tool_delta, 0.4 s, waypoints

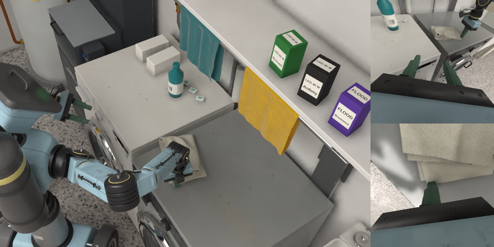R 13 1407 858, 0 100 0, 95 0 33, 0. L -352 1275 1096, 89 45 -2, -6 7 -100, 58. Camera 1422, 3 77 64, 100 -3 0

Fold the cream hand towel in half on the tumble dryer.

R502496501500500500501 L500500500
